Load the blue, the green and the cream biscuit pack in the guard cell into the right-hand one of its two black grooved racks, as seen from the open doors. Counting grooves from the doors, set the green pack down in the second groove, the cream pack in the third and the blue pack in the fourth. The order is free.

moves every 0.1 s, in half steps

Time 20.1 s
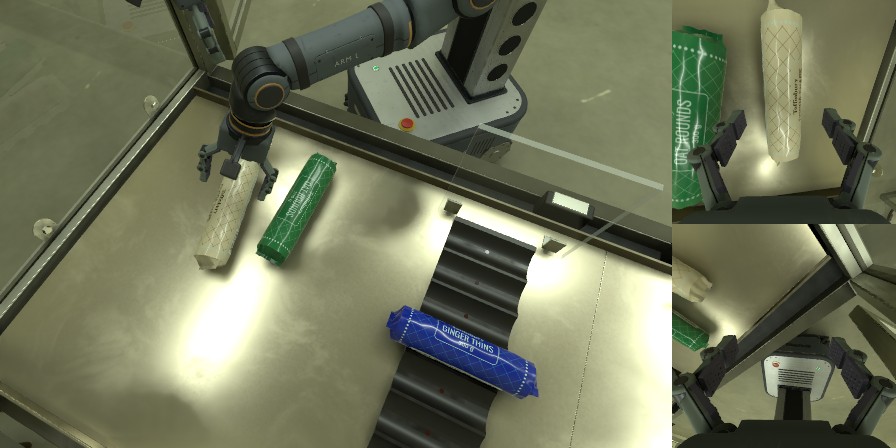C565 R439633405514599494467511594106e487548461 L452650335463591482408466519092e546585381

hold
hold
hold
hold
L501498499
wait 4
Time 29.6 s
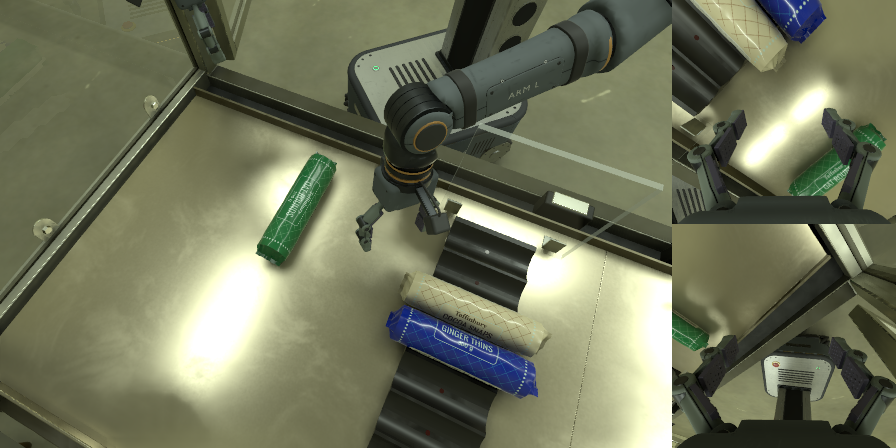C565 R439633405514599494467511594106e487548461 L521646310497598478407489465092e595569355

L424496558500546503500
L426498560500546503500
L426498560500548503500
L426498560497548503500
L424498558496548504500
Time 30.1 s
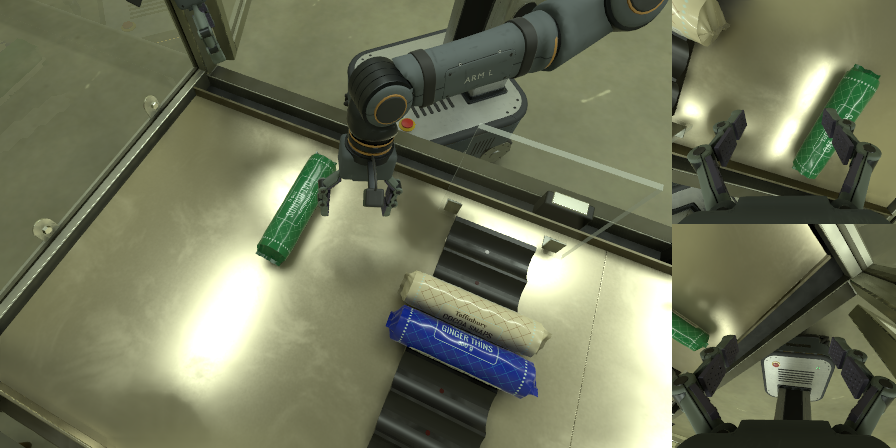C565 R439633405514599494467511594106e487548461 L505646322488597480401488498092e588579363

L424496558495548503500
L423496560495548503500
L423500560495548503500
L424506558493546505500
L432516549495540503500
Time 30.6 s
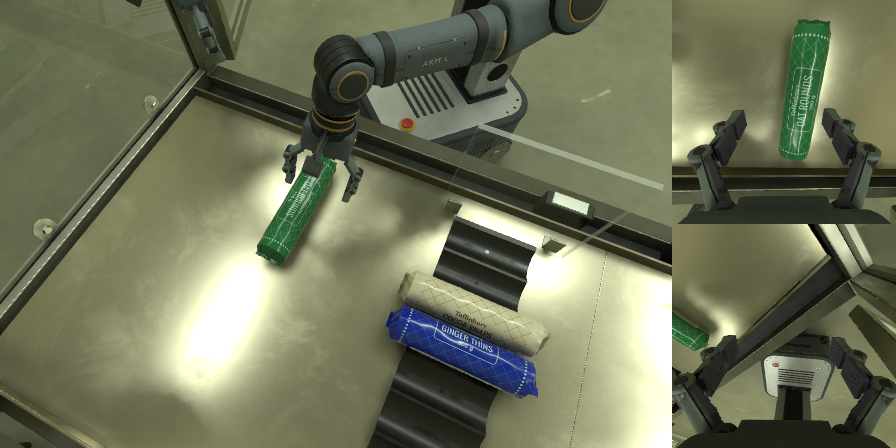C565 R439633405514599494467511594106e487548461 L489647333480596482406487532092e577587373

L447528533496530504500
L463528518497518503500
hold
L493506505
hold
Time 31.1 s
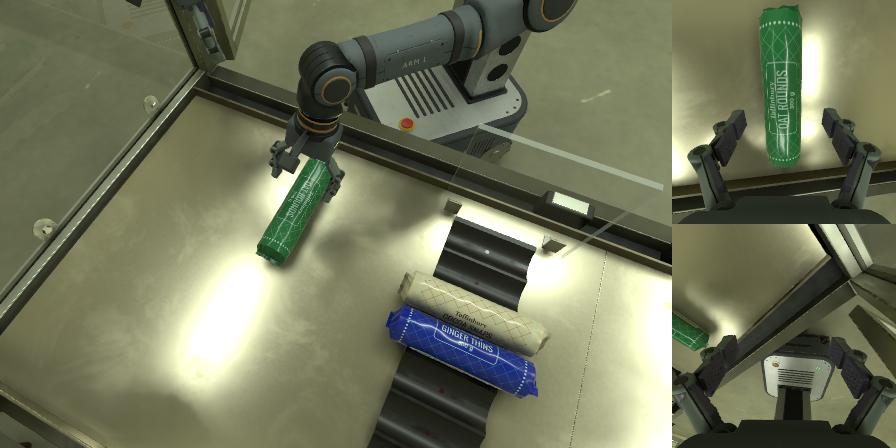C565 R439633405514599494467511594106e487548461 L483651336477596482410486542092e571589379

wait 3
L501498501
hold
hold
L500516497
L497534492
L494548489
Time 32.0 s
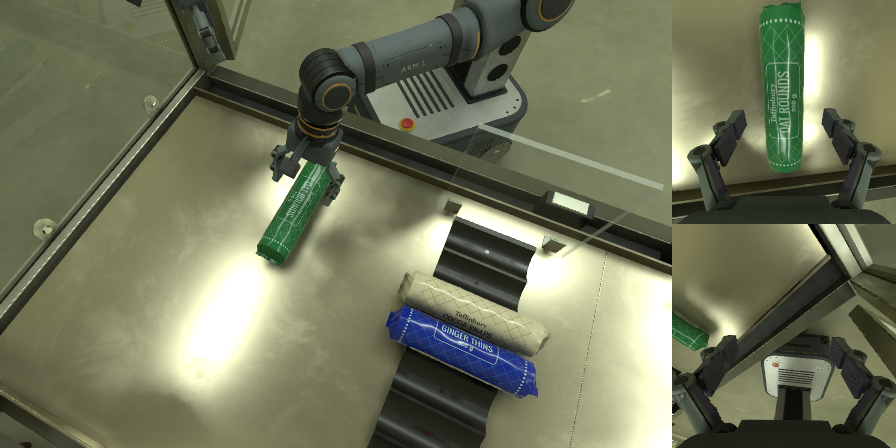C565 R439633405514599494467511594106e487548461 L483655336477596482410486542092e570590379

L491552489
L492548491
L493540493
L496524496
hold
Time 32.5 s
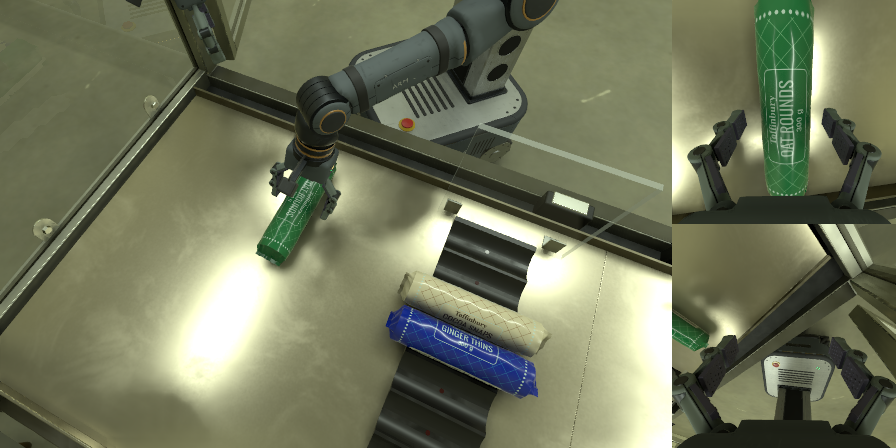C565 R439633405514599494467511594106e487548461 L481664334477596483410486542092e565589380

hold
L500498500500500500460
L501498501500500500460
L499498501500500500460
L501498501500500500463
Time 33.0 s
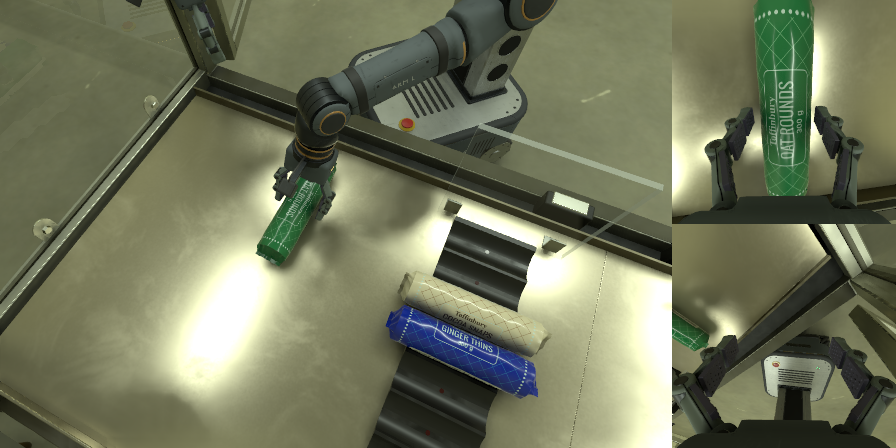C565 R439633405514599494467511594106e487548461 L481664334477596483410486542068e565589380

hold
hold
L501494501
L501482501
L501464501
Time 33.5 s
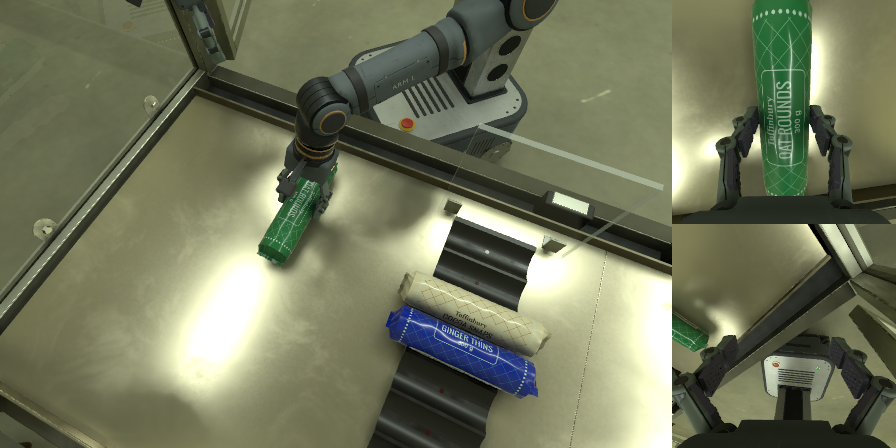C565 R439633405514599494467511594106e487548461 L481663334477596483410486542062e565589380

L499442501
L499428501
L500430500
L501444501
L501464501
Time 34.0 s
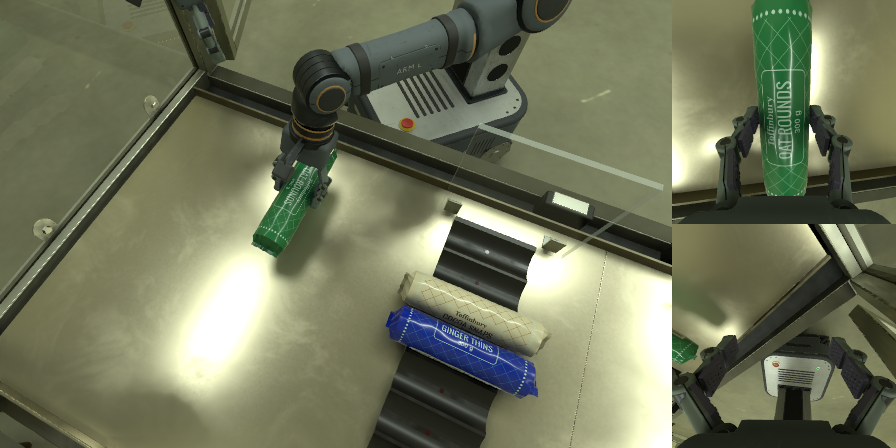C565 R439633405514599494467511594106e487548461 L481652334477596483410486542062e568589377

hold
hold
hold
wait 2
L515490495497492500500
L533486487497482500500
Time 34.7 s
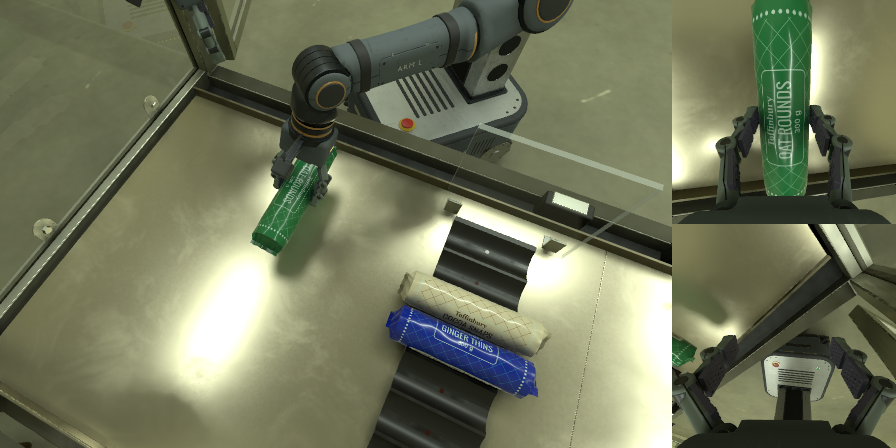C565 R439633405514599494467511594106e487548461 L482650333477596482410486541062e569589377

L555480477499470499500
L572478470500460497500
L583474464500456497500
L587474462498454496500
L589476464498452496500
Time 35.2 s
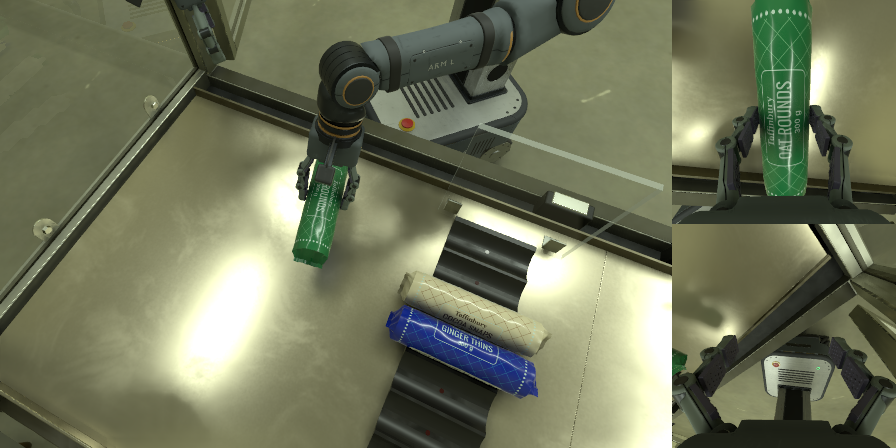C565 R439633405514599494467511594106e487548461 L495647327484596477402487516062e580586371

L589478464498452496500
L589480464500452497500
L590482462501452496500
L590484462501452496500
L589486464501452496500
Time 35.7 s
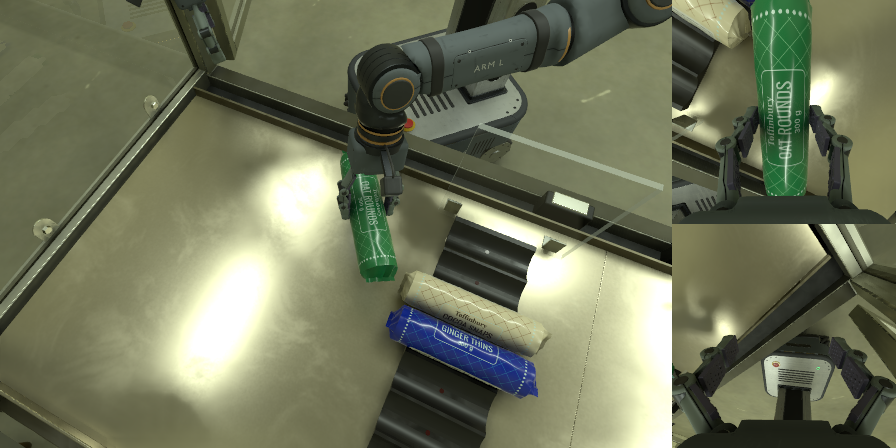C565 R439633405514599494467511594106e487548461 L513643319495596473402490482062e593576361

L589490464501452496500
L589492464501452496500
L589496464501452496500
L589500464500454497500
L590504465501454496500
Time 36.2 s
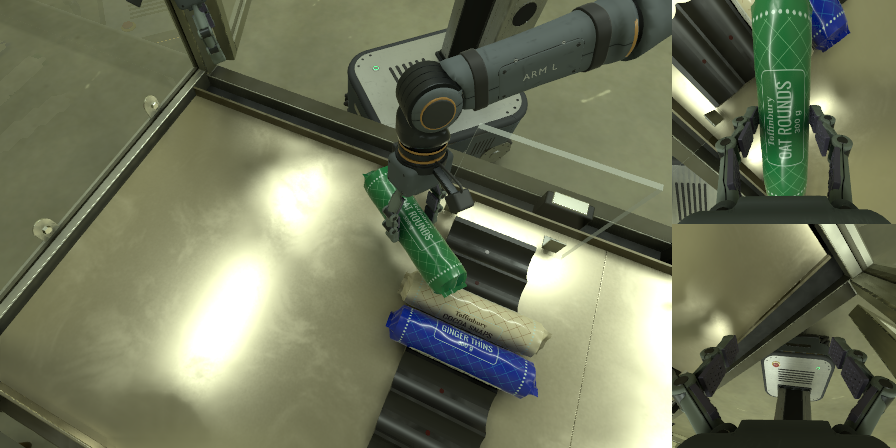C565 R439633405514599494467511594106e487548461 L531643312506597474414492450062e601562351

L590508465501452496500
L589512464501452496500
L589516464501452496500
L589518464500452497500
L589520466501454499500
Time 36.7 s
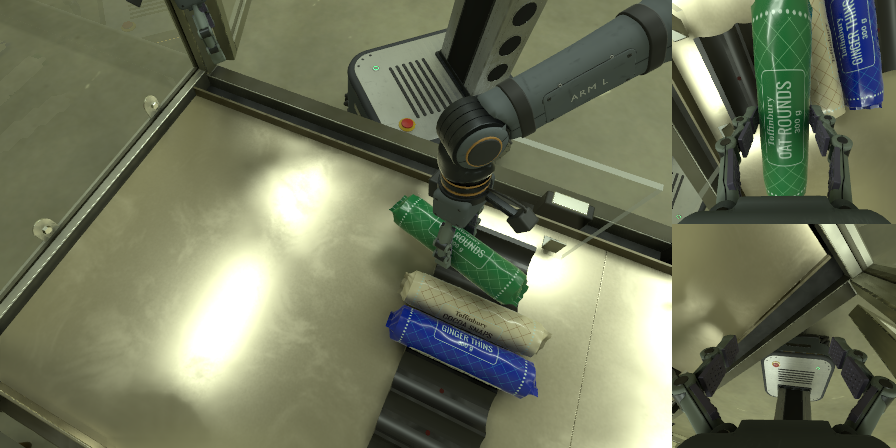C565 R439633405514599494467511594106e487548461 L549647304516597480436495424062e604551346

L585526468501454499500
L578534470501458499500
L554546478501470499500
L530554487
L510552495
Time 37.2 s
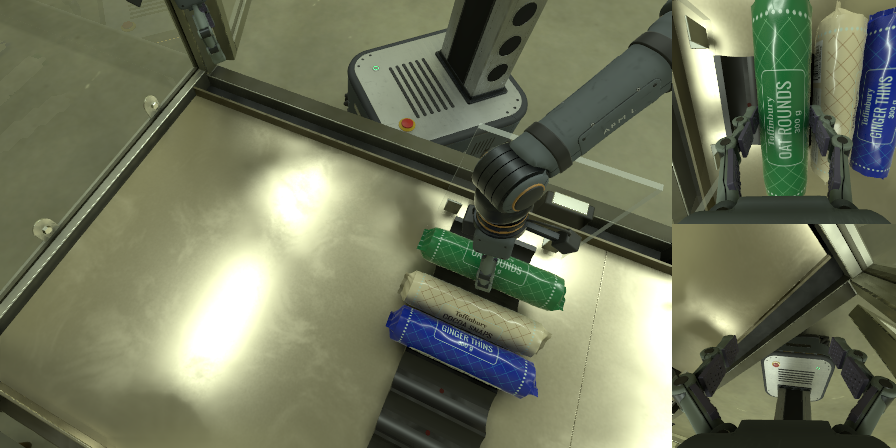C565 R439633405514599494467511594106e487548461 L563656298521597487458497410062e604556349

L500542500499500499500
L497524503
L497510503
hold
hold
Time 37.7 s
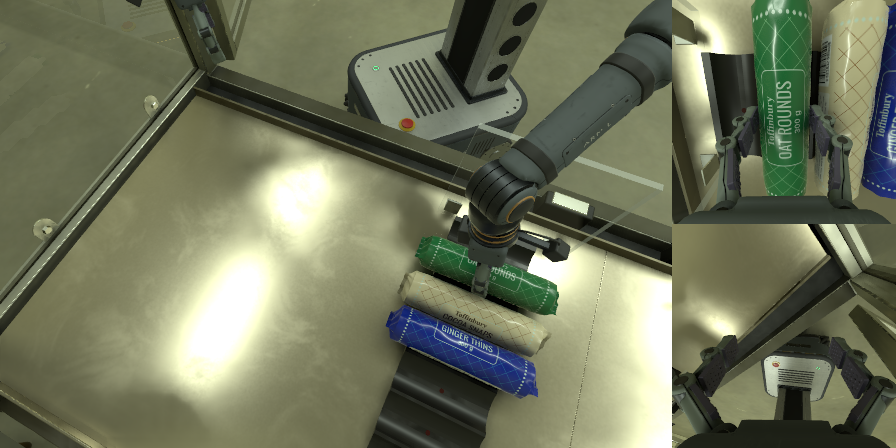C565 R439633405514599494467511594106e487548461 L563662298522597486458497409062e602563353

hold
hold
hold
L501498501500500500515
L501498501500500500506
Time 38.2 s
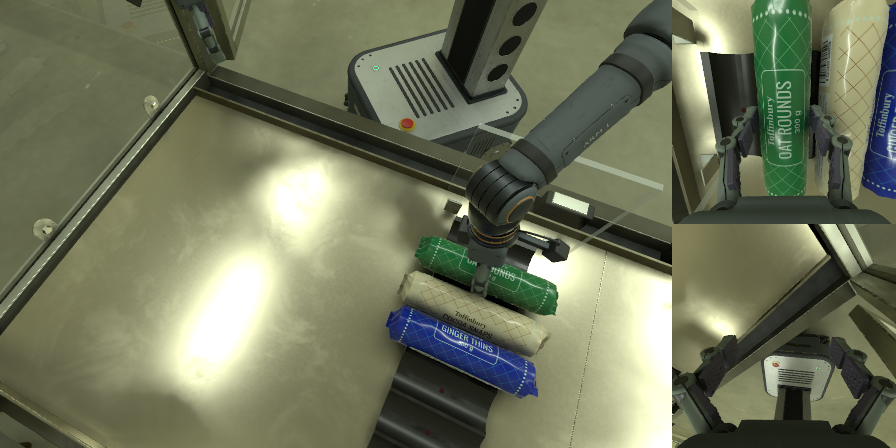C565 R439633405514599494467511594106e487548461 L563662298522597486458497409062e602563353

hold
hold
L501496501
L500482503
L497464503
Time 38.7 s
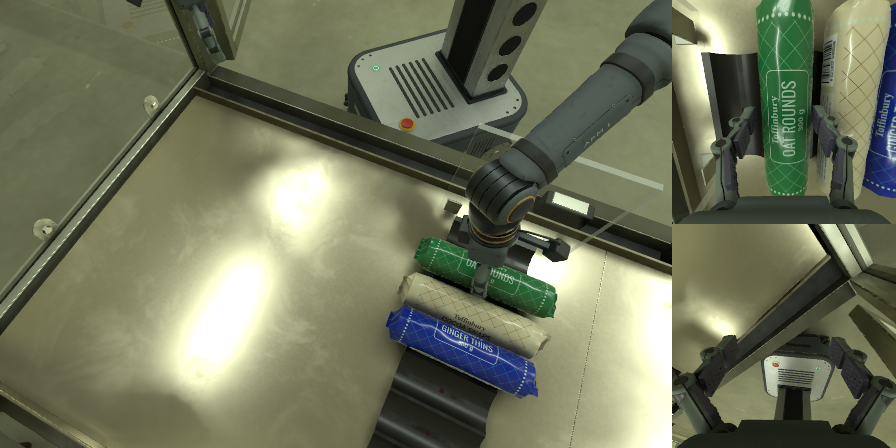C565 R439633405514599494467511594106e487548461 L563661298522597486458497409068e602563352

L495432503
L492408506500500500538
L470398516
L442402532
L420414544
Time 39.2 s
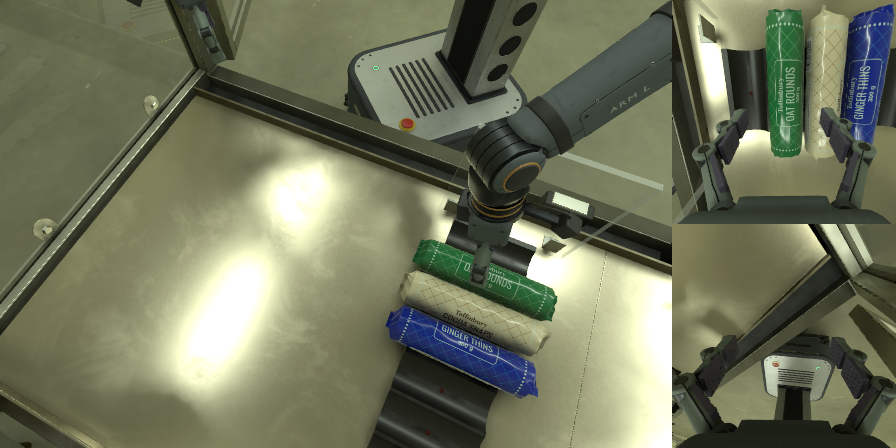C565 R439633405514599494467511594106e487548461 L557644300522597485457496410094e603543343

L412422548
L420436542
L437450532
L460468521500500500500
hold
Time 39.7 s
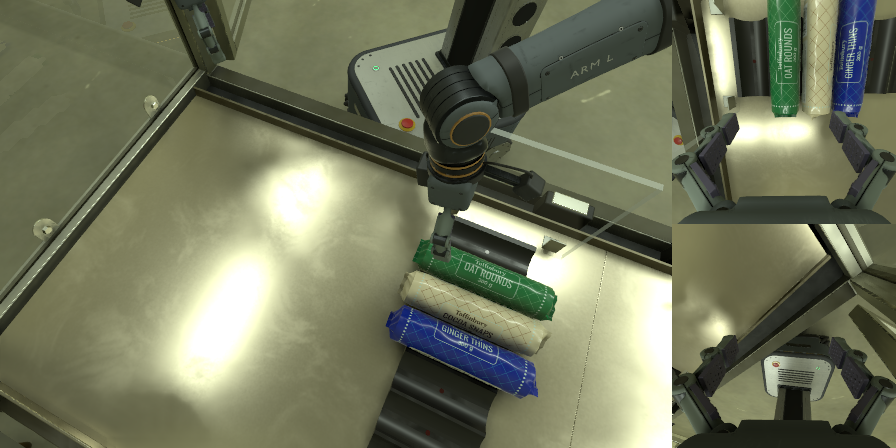C565 R439633405514599494467511594106e487548461 L543633307522597486458497410106e600544342

hold
hold
hold
hold
hold
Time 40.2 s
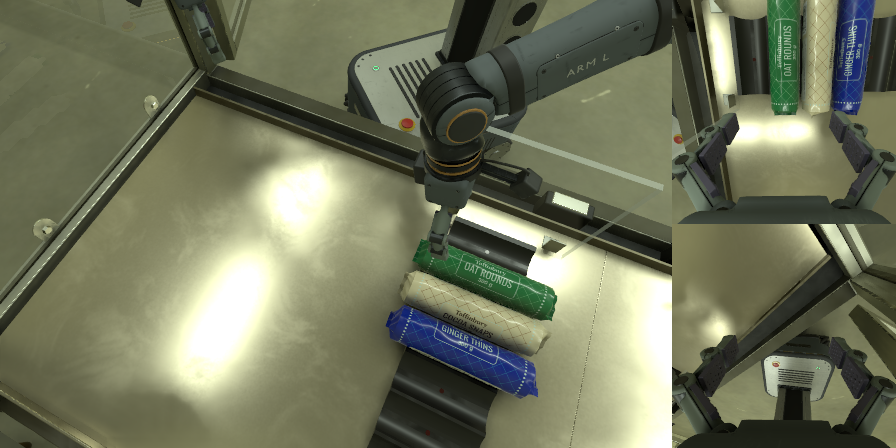C565 R439633405514599494467511594106e487548461 L543633307522597486458496410106e600545342

hold
hold
hold
hold
hold
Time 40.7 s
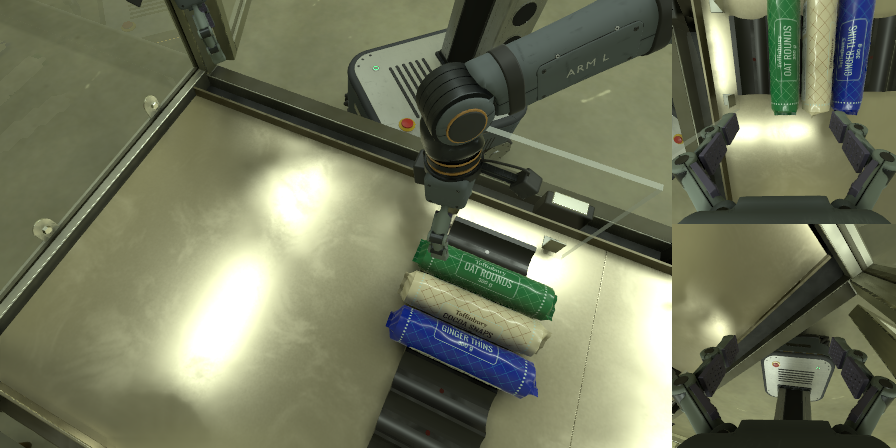C565 R439633405514599494467511594106e487548461 L543633307522597486458496410106e600545342

done
